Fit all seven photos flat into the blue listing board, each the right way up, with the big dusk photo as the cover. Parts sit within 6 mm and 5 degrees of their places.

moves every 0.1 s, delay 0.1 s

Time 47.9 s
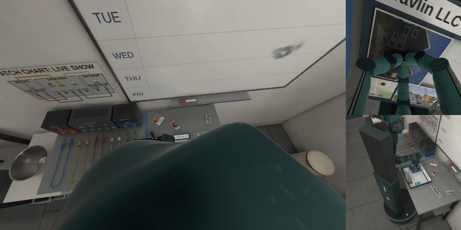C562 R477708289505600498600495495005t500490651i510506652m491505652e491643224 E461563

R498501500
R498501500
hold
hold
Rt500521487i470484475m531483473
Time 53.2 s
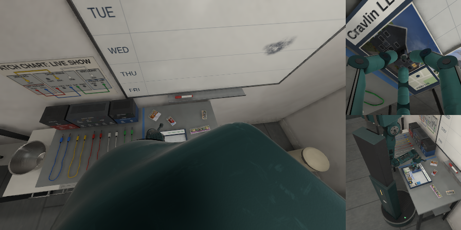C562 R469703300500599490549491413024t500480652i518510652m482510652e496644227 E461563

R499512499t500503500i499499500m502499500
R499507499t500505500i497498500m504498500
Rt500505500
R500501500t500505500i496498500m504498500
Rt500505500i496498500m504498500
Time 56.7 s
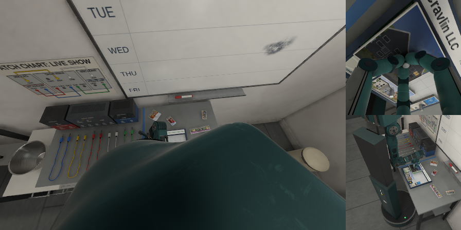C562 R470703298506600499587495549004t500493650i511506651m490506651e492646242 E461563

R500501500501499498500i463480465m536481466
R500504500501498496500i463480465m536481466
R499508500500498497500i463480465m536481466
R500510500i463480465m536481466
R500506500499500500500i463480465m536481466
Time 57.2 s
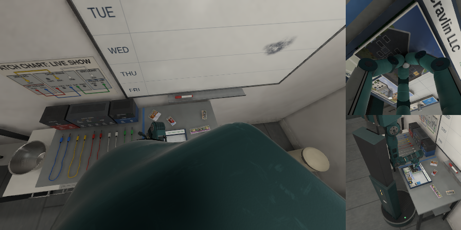C562 R470706298510600500586492551004t500493650i511506651m490506651e492646242 E461563

R500502501i463480465m536481466
R500500502i463480465m536482466
R499501503i463480464m537482466
R499502503501500500500i463481464m537482466
R499503502503500500500i463481465m537482466
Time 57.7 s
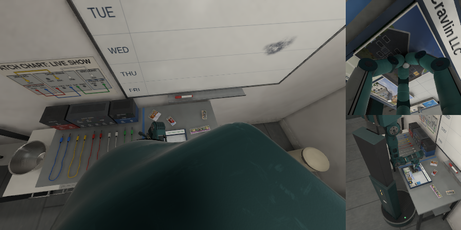C562 R470707298510600499586492551004t500493650i511506651m490506651e491646243 E461563

R498504502i463481465m537482466
R498504502502500500500i463481465m537482466
R497503502i463481465m537482466
R497502502t500525483i463481465m537482466
Ri463481465m537482466
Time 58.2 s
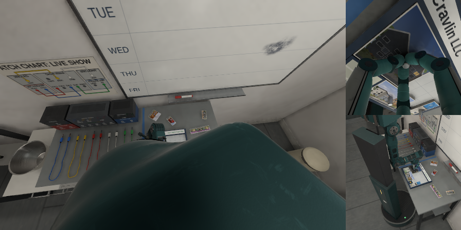C562 R469709298510599502586490550004t500493650i511506651m490506651e492646242 E461563

Ri463481465m537482466
Ri463481465m537482466
Ri463481465m537482466
R499500501500500500500i463481465m537482466
Rt500524483i463481465m537482466
Ri463481464m537482465
Ri463481464m537482465
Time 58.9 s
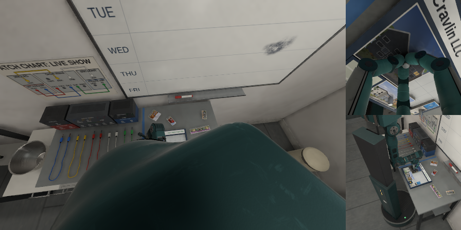C562 R469709298510599502586490550004t500493650i511506651m490506651e492646242 E461563

R500500500i463481464m537482465
Ri462481464m537482465
Ri463482465m537482465
Ri463482465m537482465
Ri462482464m537482465
Ri462481464m537482465
Rt500524484i462482465m538482465
Ri462482465m538482465
Ri462482465m538482465
Rt500514492i476489483m524489483
R499501501t500501499i497499499m503499499
R499502501t500499500i501500500m499500500
R499502501t500499500m499500500
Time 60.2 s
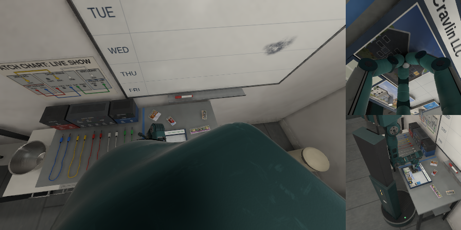C562 R469709298510599502586490550006t500492651i511507652m489506652e492646242 E461563

R499502501t500498500i501501500m499500500
Rt500497500i502501500m499501499
Rt500490500i506504500m495503499
Rt500487502i508505501m494503500
Rt500486502i509505501m494503500
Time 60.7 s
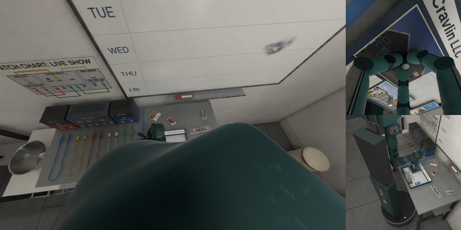C562 R468709298510599502586490550015t500487650i515509651m485509651e492646242 E461563

Rt500488503i507504501m498501501
R500497499500500500500t500492503i503502501
R499489499t500499502i496498499m504498499
R501481505501501500500t500512496i483490493m515492493
R506476517501505501500t500523489i473484484m525486484
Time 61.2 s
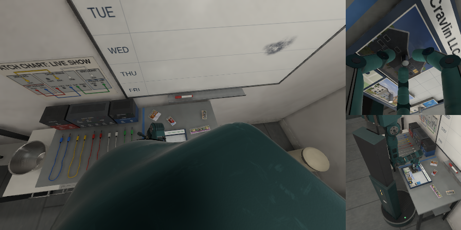C562 R468705298510599502586490550026t500478652i520511652m483510652e492646241 E461563

R514479530501510501500t500499501i502501502m497502502
R522488544500515502500i510506506
R529496553499516503500
R533498557499512504500
R534498556500506503500
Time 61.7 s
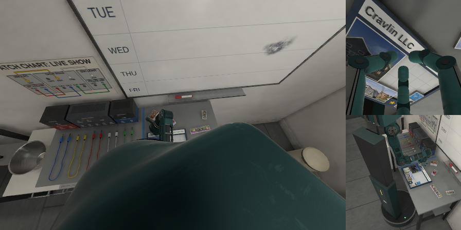C562 R479698319506600501595494530022t500480652i517510652m484509652e491645256 E461563

R532498554500499503500
R527500548499494503500
R521501539499491502500
R516505528500492501500
R512508518501494500500
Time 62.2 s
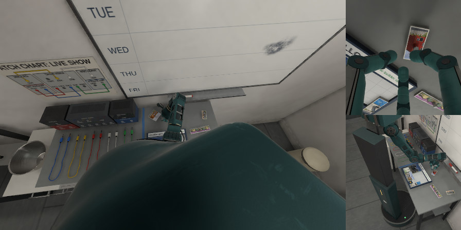C562 R494698344500600499593500536024t500480652i518510652m483510652e498635285 E461563

R507508509501496500500
R503504503
hold
hold
R500506500
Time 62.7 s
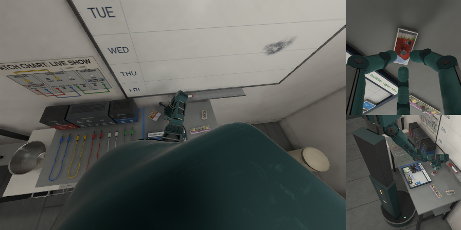C562 R497701348500600500591500541024t500480652i518510652m483510652e501630292 E461563

R500513500
R500515500
R500514501
R500513501
R500511499t500503500i498499500m502499500
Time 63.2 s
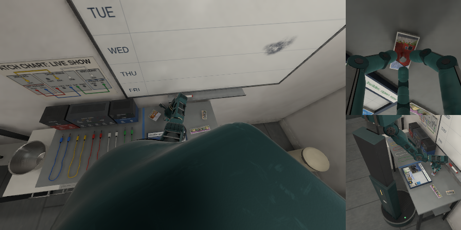C562 R497707348500600500591500541024t500480652i518510652m483510652e501629294 E461563

R500506499t500505500i496498500m504497500
R500502500t500505500
R500501500t500505500i496498500m505497500
R499501500t500505500i496498500m505497500
R500501500t500505500i496498500m505497500
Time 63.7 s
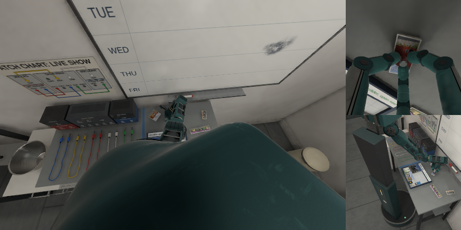C562 R497710348500600500591500541013t500486653i514508652m487507653e501628295 E461563

R500501500t500505500i496498500m505497500
Rt500506497i493496496m508495495
Rt500518489i478487484m523487483
Rt500528480i466480470m534480468
Rt500531477i464479465m537479464
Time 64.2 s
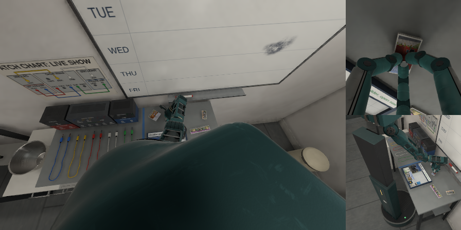C562 R496710348500600500591500541006t500489652i511506652m491505652e501628296 E461563

R500498500t500525483i469482474m531482473
R500491500t500521486i473485479m527484478
R500483499501499500500
R500476497503497499500
R501472493505497498500t500523485i472484477m529483476
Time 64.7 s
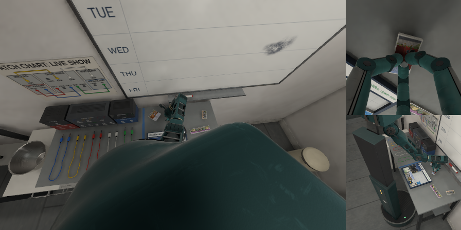C562 R497705348500600501591500542005t500490651i511506651m491505652e501629293 E461563

R503475488510499496500t500525483i468482473m532482472
R505481482516501495500t500528480i466480469m535480467
R506485479519498493500t500529479i464479467m536479465
R505487480520488490500
R505491483518479487500
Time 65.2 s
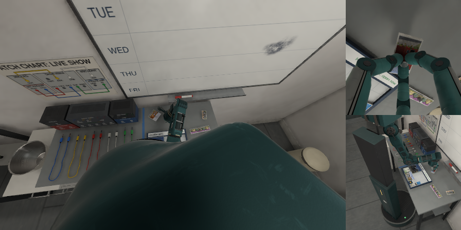C562 R499694341509596527588480543005t500490651i510506651m491505652e497641272 E461563

R505494485515474485500
R504496487512472484500t500528480i465480468m535480467
R503497489509471483500t500522485i471483476m530483475
R503498489506471483500t500520487i473485479m527485478
R503498489503470484500m528485478
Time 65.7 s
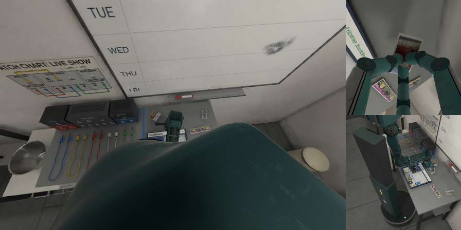C562 R501691334513583555547447570005t500490651i511506651m491505652e493645252 E461563

R503499489501470484500t500523485i470483475m531483474
R503500490499470484500t500526482i467481471m534481469
R503501490497469484500t500529479i464479466m536480465
R503501490495469485500m536480465
R503502490493470485500m536480465
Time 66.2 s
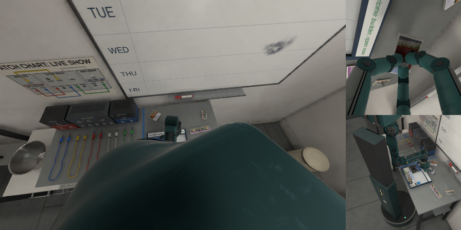C562 R503690329504581559486442580005t500491651i510506651m491505652e491646245 E461563

R503503490491470486500t500528480m536480465
R502503490489470487500
R502502489487471487500
R503503488486472488500
R503504487484472489500
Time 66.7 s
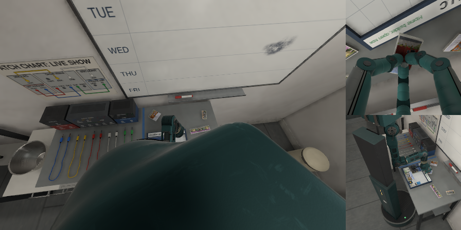C562 R504692322496591541433467566005t500491651i510506651m491505652e491646245 E461563

R502504486482472490500
R501505484481473491500
R503506478481476493500
R507504467484483496500
R511504455488490498500t500524484i467482472m533482471
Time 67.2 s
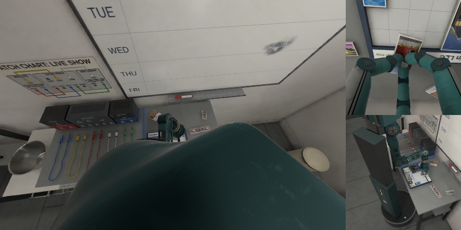C562 R506695312499600507405496532005t500491651i510506651m491505652e491645248 E461563

R512507447t500519488i473485479m528485478
R511511451499497500500i473485479m528485478
R508514466501492500500i472485479m528485478
R505516482500490499500i472485479m528485478
R501515494500494499500i472485479m528485478
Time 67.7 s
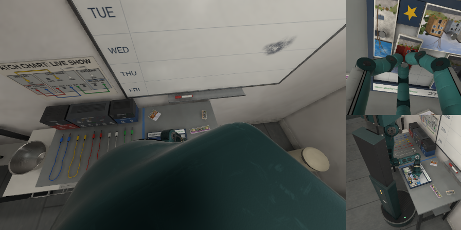C562 R511700290499600500402499519005t500490651i511506651m491505652e490644229 E461563

R499512499500498499500i472485479m528485478
Ri472485478m528485477
R500501500500500500500i472485478m529485477
Ri472485478m529485477
Ri472485478m529485477
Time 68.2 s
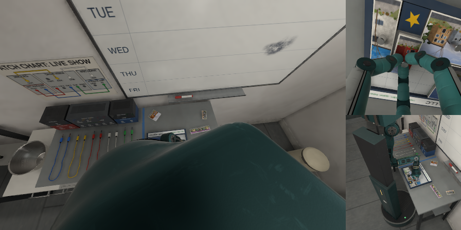C562 R511704288500600500401500516005t500490651i511506651m491505652e490643225 E461563

R501501501501499502500i472485478m529485477
R502503501502497506500i472485478m529485477
R503505501502497509500i472485478m529485477
R503506501501498508500i472485478m529486477
R503505501500499505500i472485478m529486477
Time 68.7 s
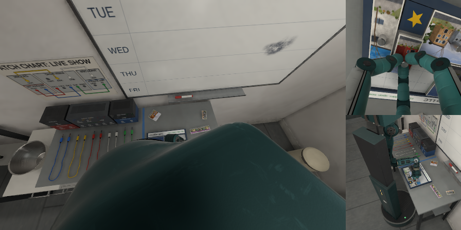C562 R512706289491600502401491512005t500490651i511506651m491505652e488643224 E461563

R502503501500500502500i472485478m529486477
R501501501i472485478m529486477
R502500501i472485478m529486477
R502501500500500499500i472485478m529486477
R500502499501500496500i472485478m529486477
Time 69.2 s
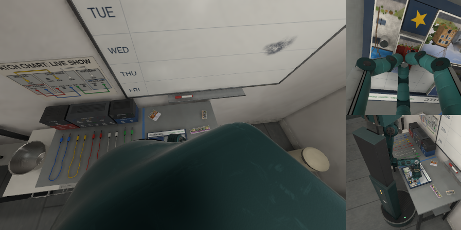C562 R513707289488599502401487512005t500490651i511506651m491505652e487644226 E461563

R499503499501500494500t500522486i469483474m532484473
R500504499501500494500t500525484i466482470m535482469
R501503498500500495500t500525483i465481469m535482468
R501503497500500497500i466482470m535482469
R501502497t500527481i463480465m538481464
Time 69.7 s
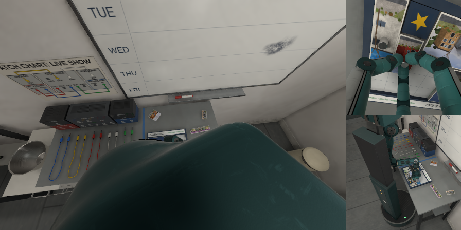C562 R513708289496600503401496511005t500491651i511506651m491505652e489643224 E461563

R502501497i463480465m538481464
Ri463480465m538481464
Ri463480466m538481464
Ri463480466m538481464
R501500500i463480466m538481464
Ri463480466m538481464
Ri463480466m538481464
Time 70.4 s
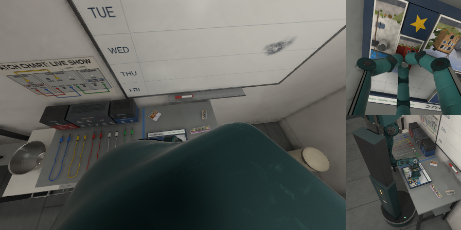C562 R513709288497600503401496511005t500491651i511506651m491505652e489643223 E461563

Ri463480466m538481464
Rt500519488i471485478m529485477
Rt500506497i491495495m510495495
Rt500499500i501500500m499500500
Rt500499500
Rt500498500i501500500m499501500
R500501499t500498499i501501499m499501499
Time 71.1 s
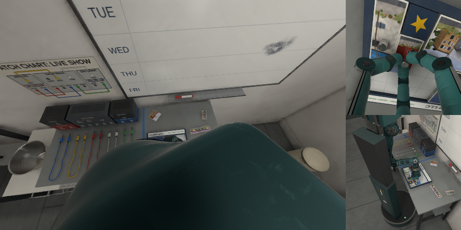C562 R513708288497600503401497511009t500489651i513507652m489506653e489643223 E461563

Rt500493500i505503500m494503499
Rt500493500i506504500m493504499
R500500500t500494501m494504500
Rt500495502i505503501m497502501
R500498500t500496502i504502501m500500501
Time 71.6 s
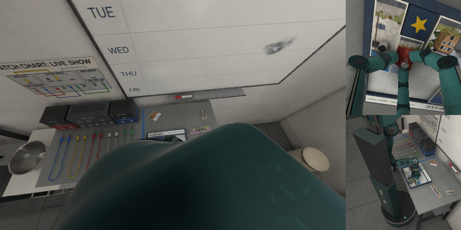C562 R513709288497600503401497512023t500482651i518510652m482510652e489643223 E461563

R499490500t500496502i503502501
R502482502500501500500t500498501i499499501
R512479511500504500500t500501500
R524482521499507500500i497498500
R535488533499511500500
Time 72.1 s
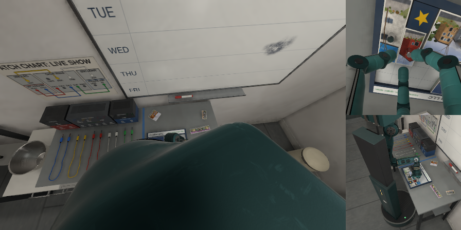C562 R516701291497600503401496516026t500479653i519511653m482510653e488643225 E461563

R542495543498515499500
R544499548498517499500
R543501548498518499500
R541501545499518498500
R537500540499516498500
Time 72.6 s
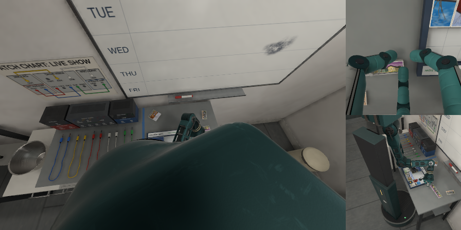C562 R538700313498600501410498544024t500480653i518510653m482510653e496645256 E461563

R532501533499512499500
R527504527500508499500
R519506519500505499500
R511507511500503499500
hold
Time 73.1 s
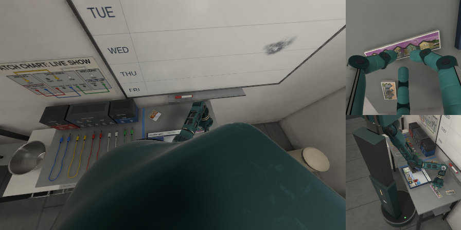C562 R553702328499600500419500559024t500480653i518510653m482510653e509636279 E461563

hold
hold
hold
R500505500
R499510500
